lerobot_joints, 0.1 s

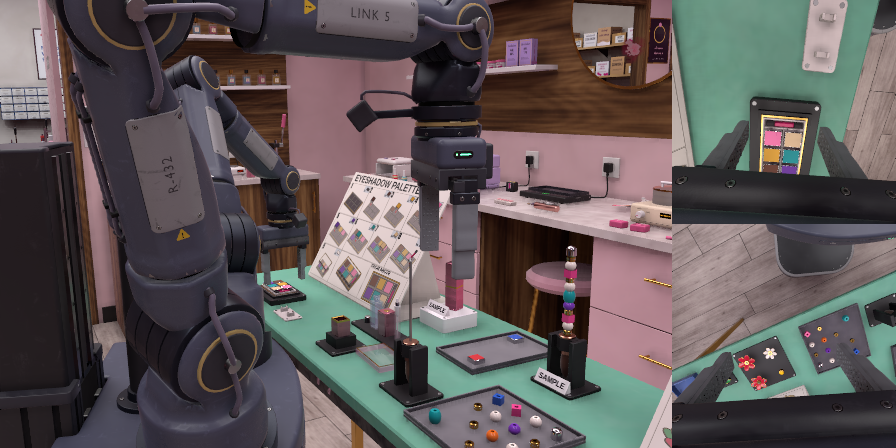R joints -36 -5 -15 105 -20 87 24, 322 -205 293, 0 0 -100, 0 100 0, 110. L joints -64 -20 -123 105 -34 49 65, 178 574 58, 0 0 -100, -94 -33 0, 73. Torso joints 530. Base. Camera 134 -828 451, 12 97 -19, 99 -12 -2
{"right_j1.pos": -36.0, "right_j2.pos": -4.8, "right_j3.pos": -14.5, "right_j4.pos": 105.4, "right_j5.pos": -19.8, "right_j6.pos": 87.1, "right_j7.pos": 24.0, "right_grip.pos": 100, "left_j1.pos": -63.6, "left_j2.pos": -19.7, "left_j3.pos": -123.4, "left_j4.pos": 105.4, "left_j5.pos": -33.6, "left_j6.pos": 49.1, "left_j7.pos": 64.6, "left_grip.pos": 67, "t1.pos": 530.4, "forward.pos": 0.0, "left.pos": 0.0, "turn_left.pos": 0.0}

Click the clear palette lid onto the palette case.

{"right_j1.pos": -36.0, "right_j2.pos": -4.8, "right_j3.pos": -14.5, "right_j4.pos": 105.4, "right_j5.pos": -19.8, "right_j6.pos": 87.1, "right_j7.pos": 24.0, "right_grip.pos": 100, "left_j1.pos": -58.2, "left_j2.pos": -14.7, "left_j3.pos": -117.9, "left_j4.pos": 105.2, "left_j5.pos": -28.0, "left_j6.pos": 52.5, "left_j7.pos": 57.0, "left_grip.pos": 94, "t1.pos": 530.4, "forward.pos": 0.0, "left.pos": 0.0, "turn_left.pos": 0.0}
